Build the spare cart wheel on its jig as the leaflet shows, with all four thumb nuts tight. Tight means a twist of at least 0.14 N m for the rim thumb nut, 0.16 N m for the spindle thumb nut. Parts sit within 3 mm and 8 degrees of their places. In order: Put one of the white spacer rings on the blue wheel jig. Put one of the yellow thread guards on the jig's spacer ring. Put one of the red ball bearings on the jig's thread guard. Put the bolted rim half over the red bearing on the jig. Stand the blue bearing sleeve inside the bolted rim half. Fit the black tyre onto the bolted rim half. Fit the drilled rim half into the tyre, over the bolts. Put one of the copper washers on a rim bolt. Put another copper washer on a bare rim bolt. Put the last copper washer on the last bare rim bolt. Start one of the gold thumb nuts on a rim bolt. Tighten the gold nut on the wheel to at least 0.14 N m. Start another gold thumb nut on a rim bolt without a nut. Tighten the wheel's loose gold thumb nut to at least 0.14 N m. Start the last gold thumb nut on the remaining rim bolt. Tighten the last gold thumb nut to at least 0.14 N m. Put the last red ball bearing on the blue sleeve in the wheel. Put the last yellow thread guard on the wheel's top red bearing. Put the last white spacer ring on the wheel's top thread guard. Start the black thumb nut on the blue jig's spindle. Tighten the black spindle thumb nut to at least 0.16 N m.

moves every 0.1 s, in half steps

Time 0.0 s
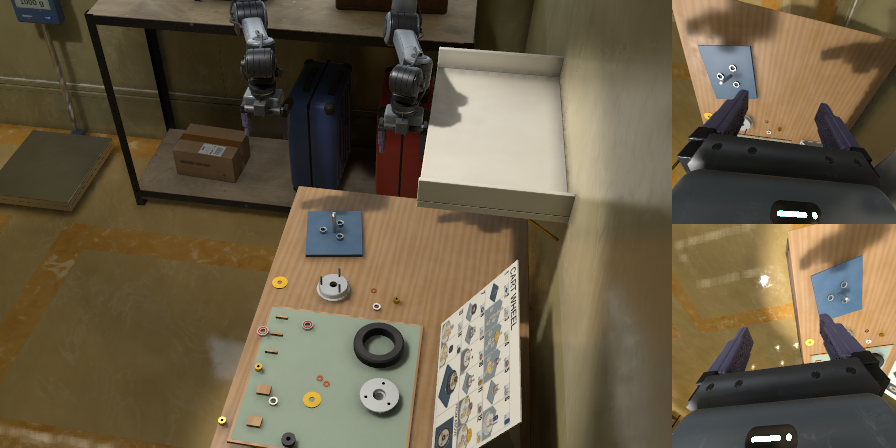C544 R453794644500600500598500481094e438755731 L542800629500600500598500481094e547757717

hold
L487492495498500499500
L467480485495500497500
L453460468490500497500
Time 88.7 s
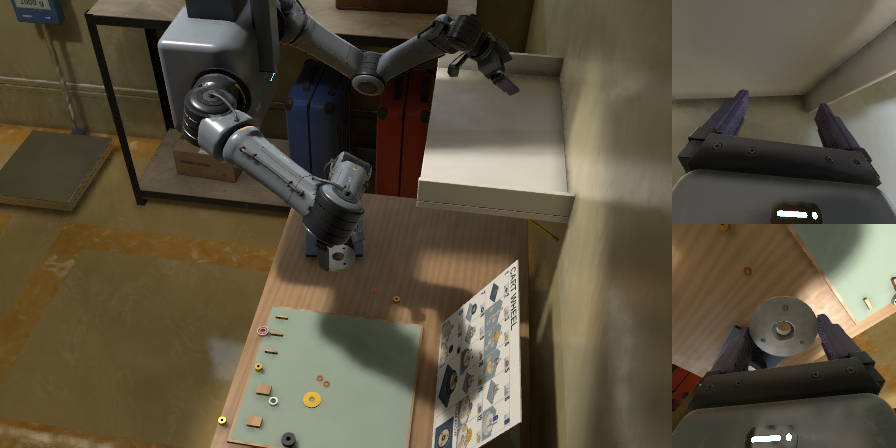C544 R498838573501600500430500429089e499740506 L612755649565571526496469595094e524771681

R470494602502504501500e560512605
R473496601502504501500e558498617
R474494600e552490623
R471496600500502500500e541490626
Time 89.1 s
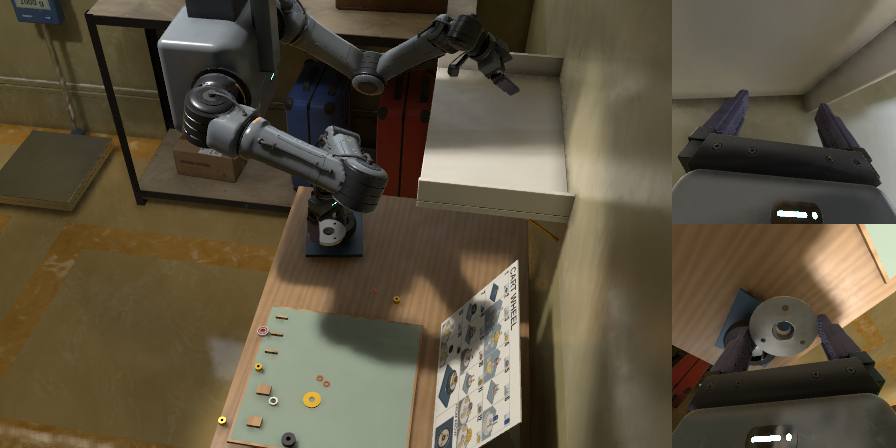C544 R493838593500600500428500431089e512741531 L612755649565571526496469595094e524771681

R471500600500504500500e525500622
R471506596e515496621
R475510589e505500605
R480510571e496510580
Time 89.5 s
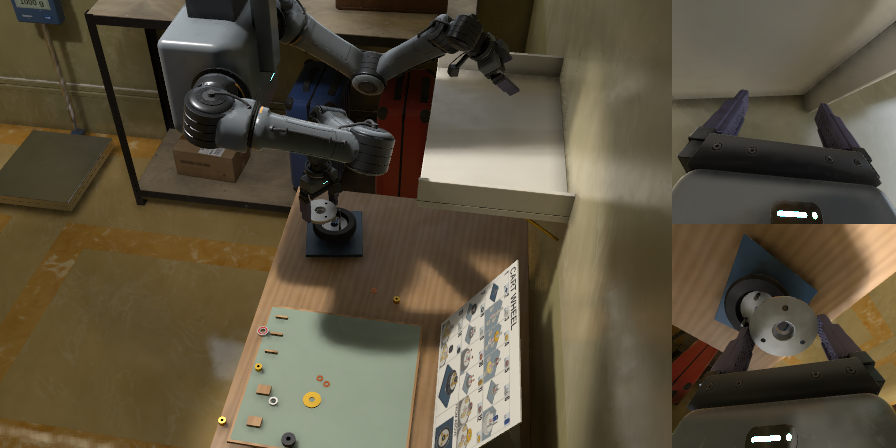C544 R487839617500600500427500432089e517740557 L612755649565571526496469595094e524771681

R486508547
R494504524
R498500508
hold
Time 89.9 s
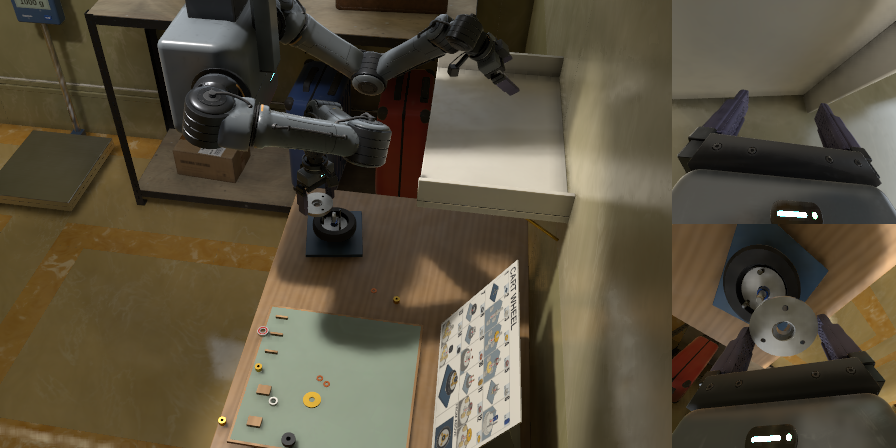C544 R485840624500600500427500432089e516742564 L612755649565571526496469595094e524771681

hold
R518500496
R538500493
R550502491
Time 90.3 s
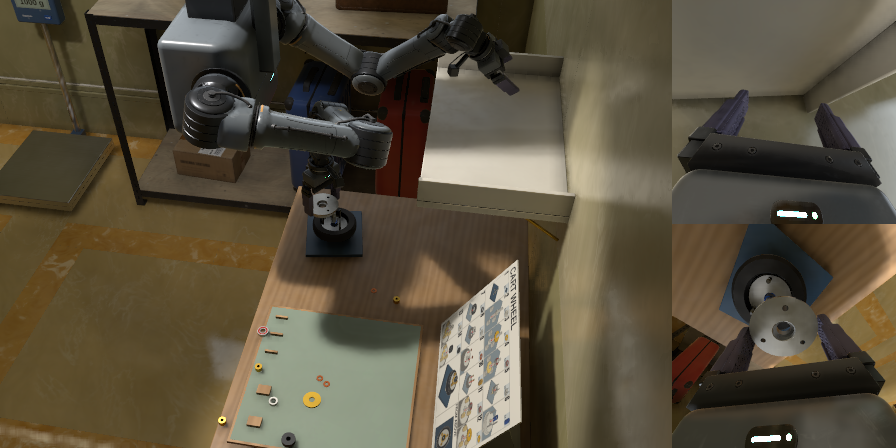C544 R490840623500600500427500432089e516741562 L612755649565571526496469595094e524771681

R553506490
R536512492
R515518497
R503520499
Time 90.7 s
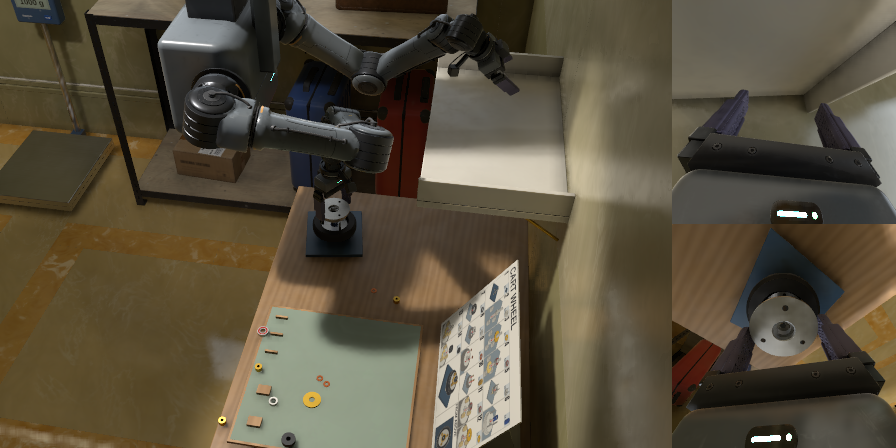C544 R496843621500600500427500432089e516741558 L612755649565571526496469595094e524771681

R502520501
R500522500
R500522500
R500522500
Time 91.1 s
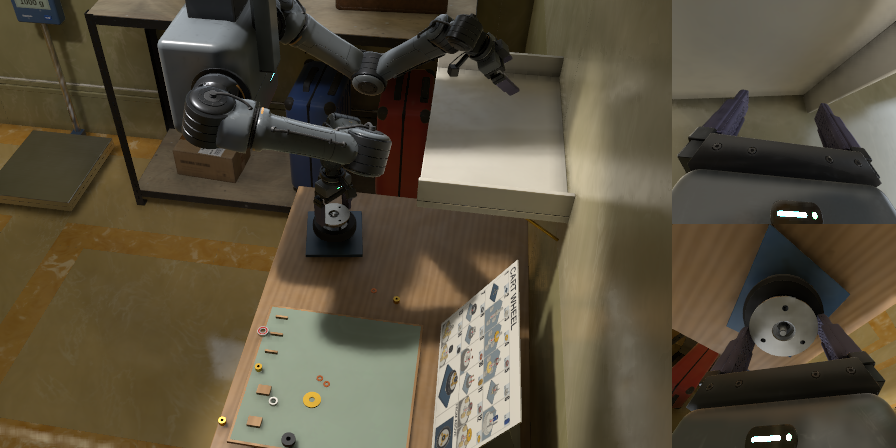C544 R496849621500600500427500432089e515745559 L612755649565571526496469595094e524771681

R500520500
R500518500
R500516500
R500510500
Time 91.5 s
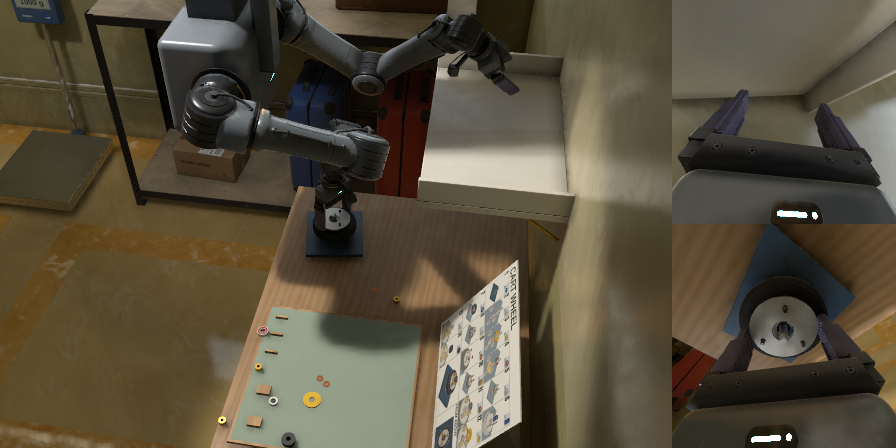C544 R496853621500600500427500432089e514747559 L612755649565571526496469595094e524771681

hold
hold
hold
R500500500500500500514
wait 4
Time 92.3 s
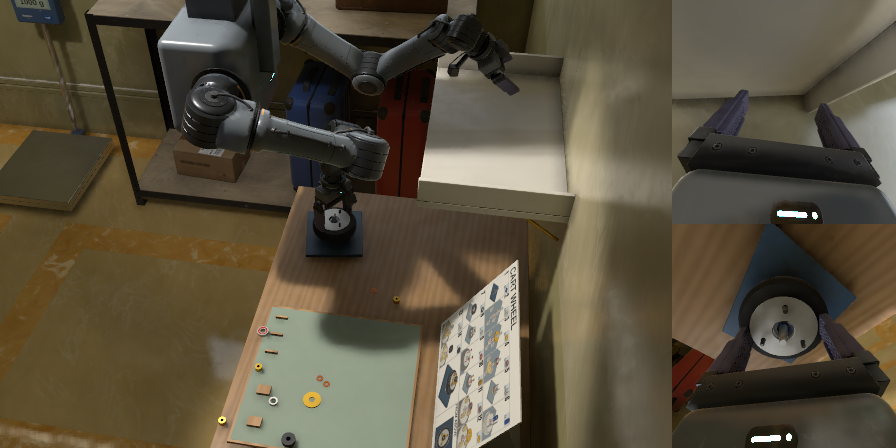C544 R496853621500600500427500432094e514748559 L612755649565571526496469595094e524771681

hold
R500488500e504486505
R500470500
R503450495500498500500
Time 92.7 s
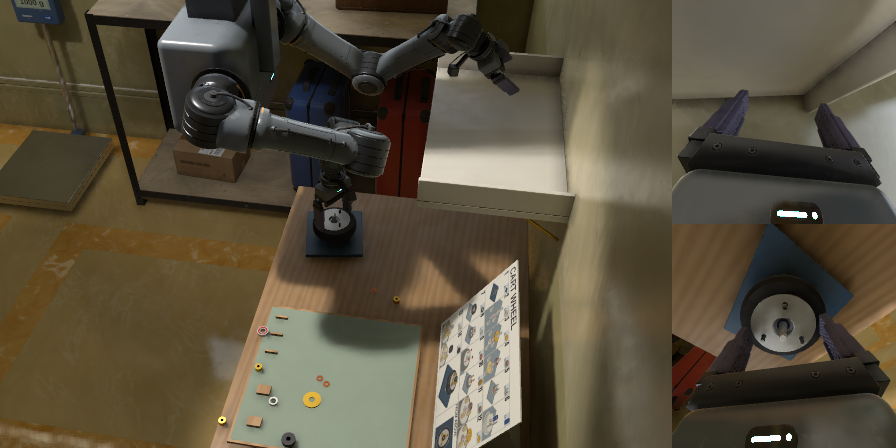C544 R496851621500600500427500432094e515745559 L612755649565571526496469595094e524771681

R508432484
R521440461500496500500
R534470432
R542500413500496500500
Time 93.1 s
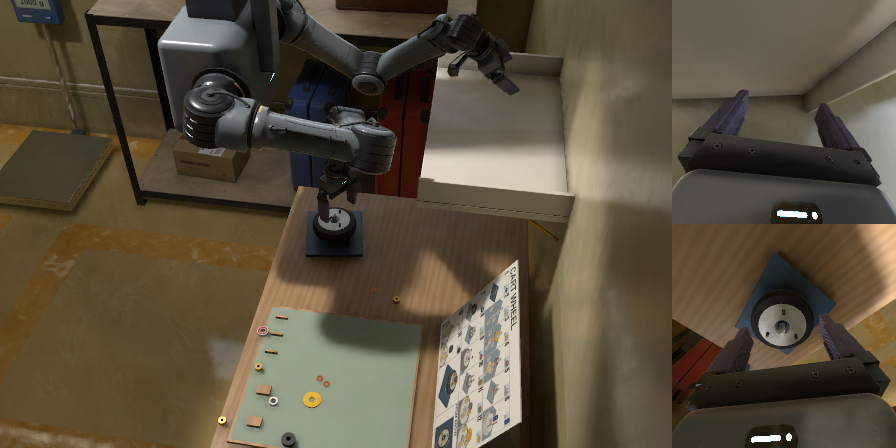C544 R501839613500600500429500430094e517736549 L612755649565571526496469595094e524771681

R545522408500496500500
R545534411500496500500e486492424
R544540413
R544540413500498500500
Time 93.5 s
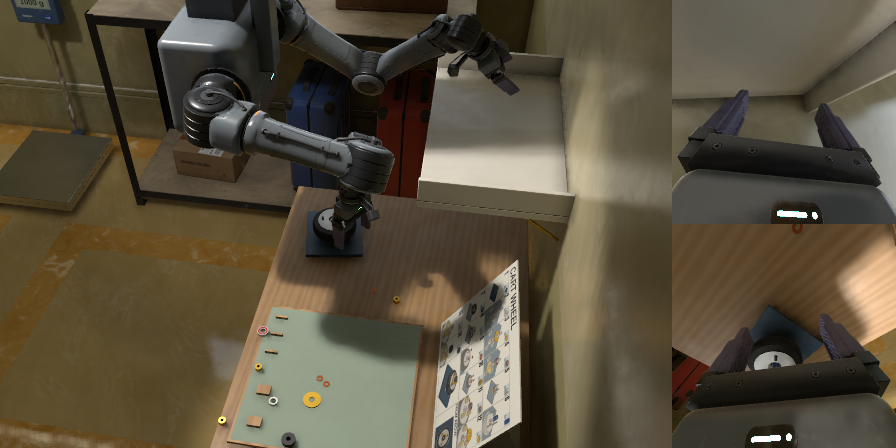C544 R510845593500600500431500428094e514734531 L612755649565571526496469595094e524771681

R543542412500496500500
R543540416
R539536423500498500500e470520445
R531530437e473520456
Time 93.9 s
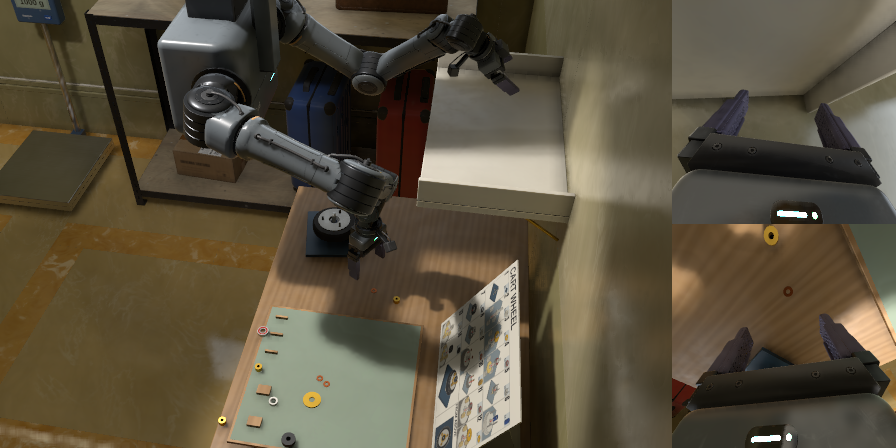C544 R519854574500600500432500426094e508737518 L612755649565571526496469595094e524771681

R521520457500498500500e484510475
R511510479
R504504493
hold
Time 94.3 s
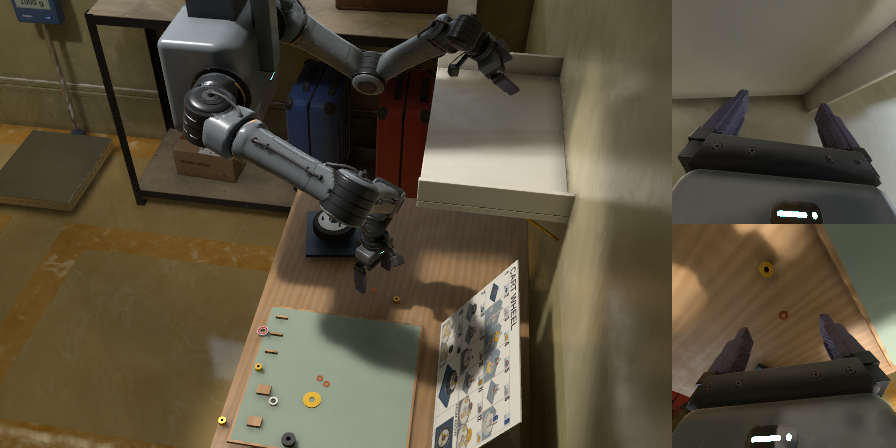C544 R522857568500600501433500426094e506738514 L612755649565571526496469595094e524771681

hold
R503514499498500499460
R503530499498500499460
R502540501500500500460e493534505
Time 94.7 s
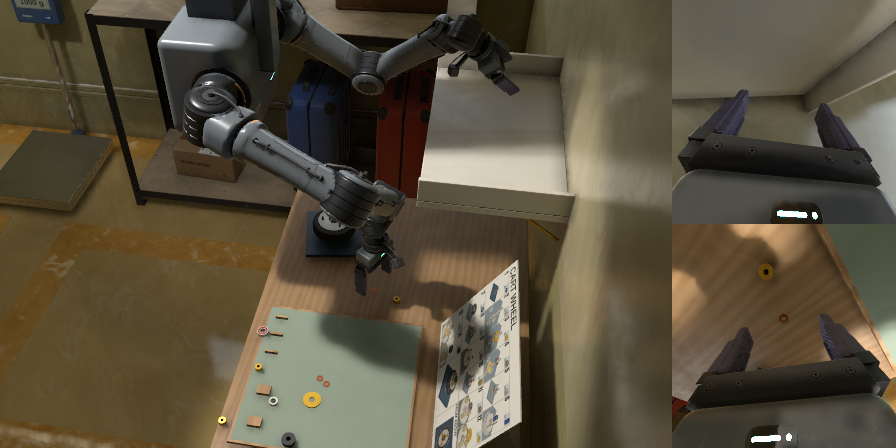C544 R522859568500600500433500426094e506740516 L612755649565571526496469595094e524771681

R500542500e487540500
R499536497e488534501
R501524498501500498460
R502512501501500498466
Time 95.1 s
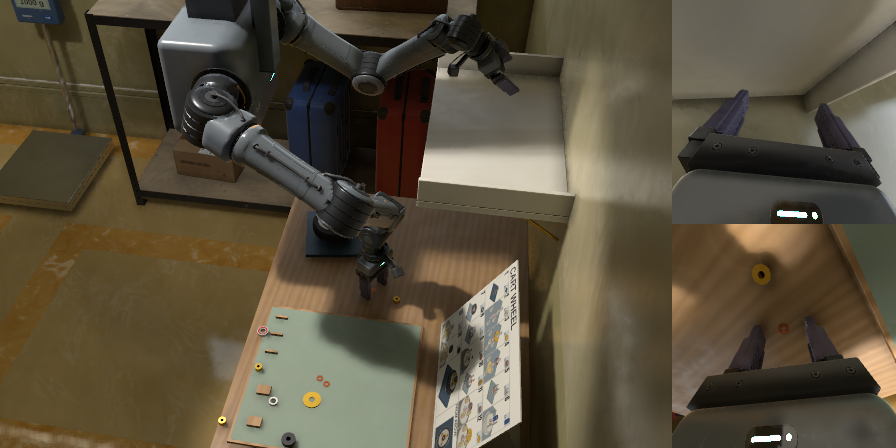C544 R522868568500600500433500426050e504747516 L612755649565571526496469595094e524771681

R500504500
hold
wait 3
R500500500500500500477
hold
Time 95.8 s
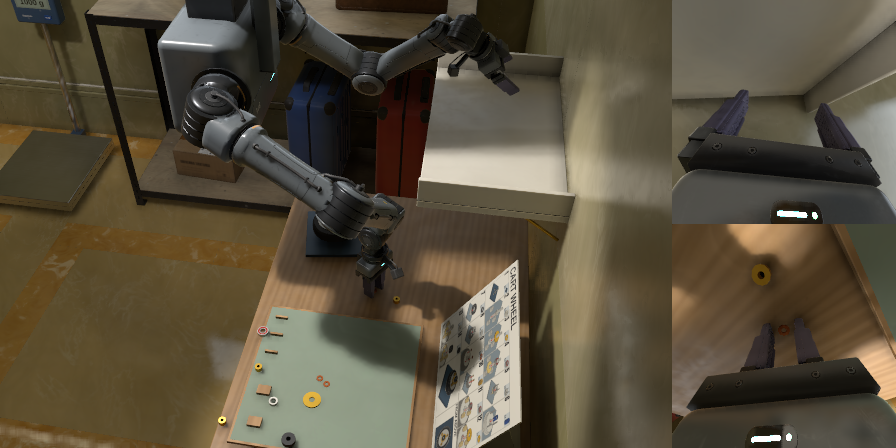C544 R522868568500600500433501426030e503748516 L612755649565571526496469595094e524771681

hold
hold
hold
hold
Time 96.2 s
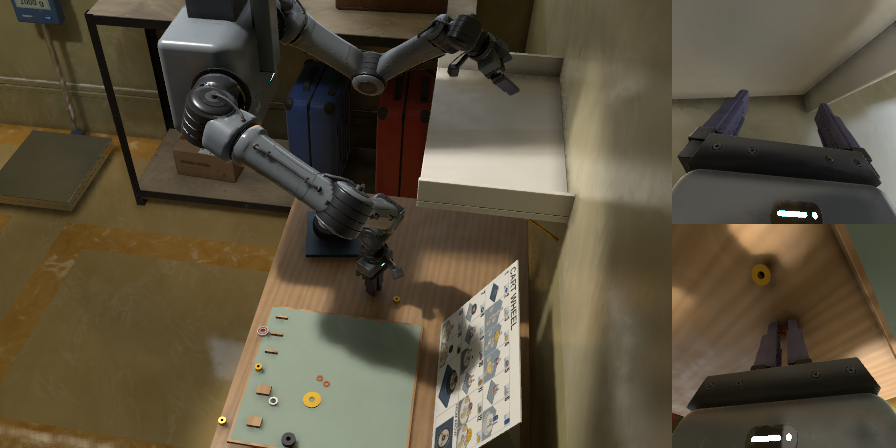C544 R522868568500600500433501426014e503748516 L612755649565571526496469595094e524771681

R500490500500502500500
R500476500500504500500
R500458504500512500500
R495442513500524500500
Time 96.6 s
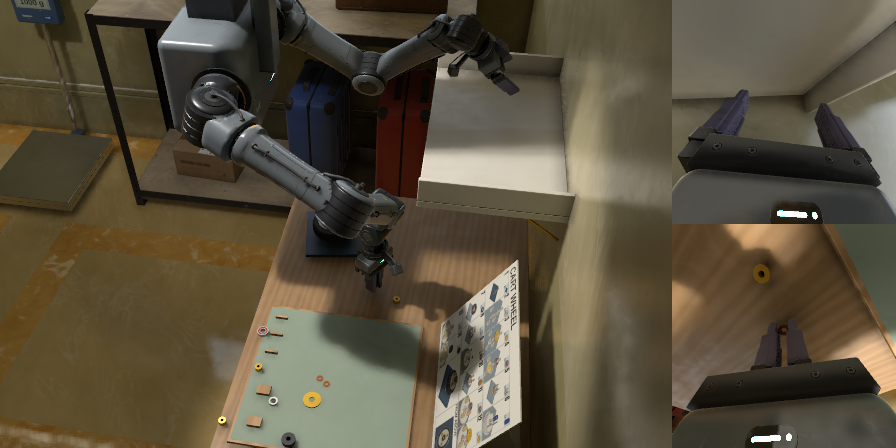C544 R522863568501600500430501429014e503745514 L612755649565571526496469595094e524771681

R491436525499532502500
R484440539499534502500
R479448557500536500500e516490525
R473456572500536500500
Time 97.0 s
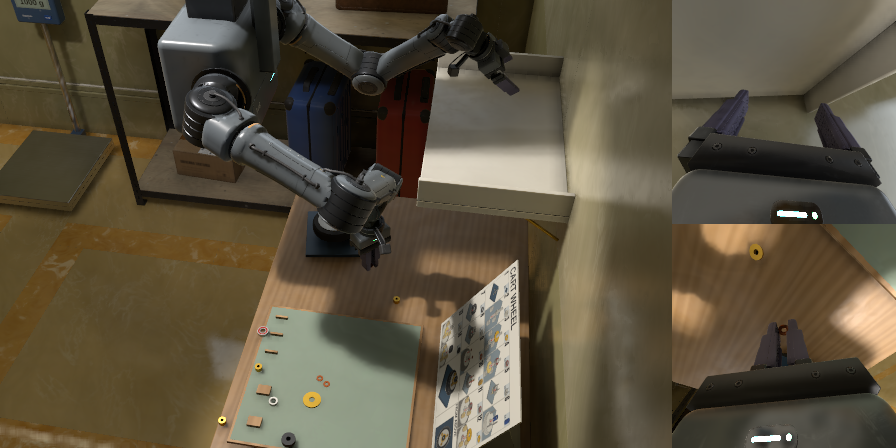C544 R519850577501600500414501450014e505742515 L612755648565571526496469595094e524771681

R466464584500534500500
R463472591499532502500
R463480594499530502500
R464486597500530500500e528506592
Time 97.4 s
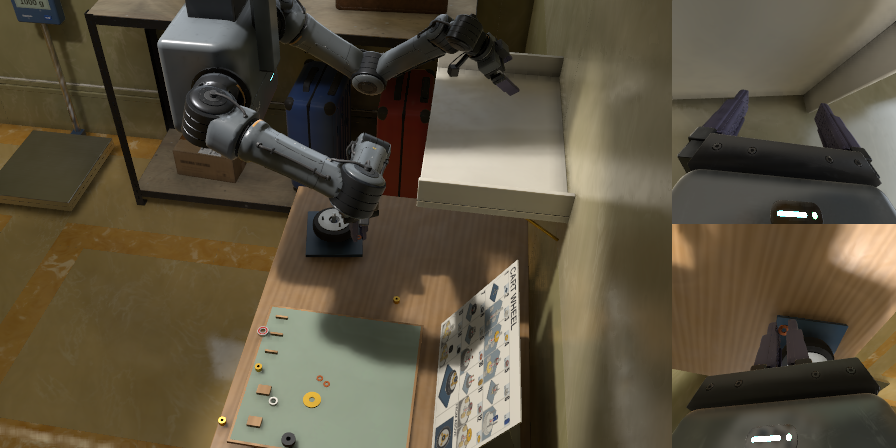C544 R512843596500600500404500472014e510745529 L612755649565571526496469595094e524771681

R463492598500530500500e527496598
R463496598500530500500e521492604
R463504591500526500500e512496601
R466508584500516500500e501508591
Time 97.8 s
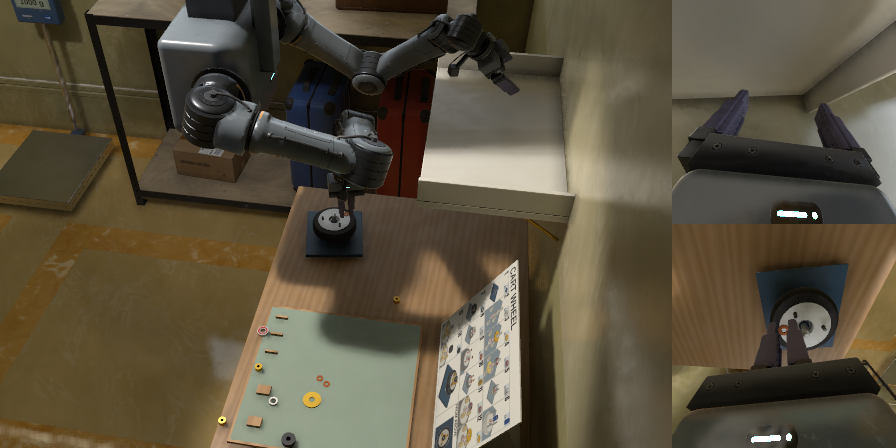C544 R504843618500600500400500494014e515744552 L612755649565571526496469595094e524771681

R473510567
R483508545
R492504523
R495502509
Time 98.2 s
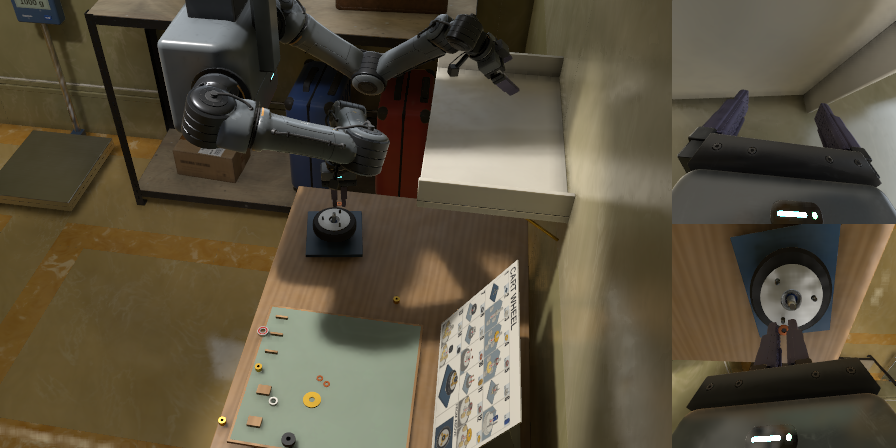C544 R500844629500600499400500496014e514747563 L612755649565571526496469595094e524771681

R499502502
hold
hold
R505512496
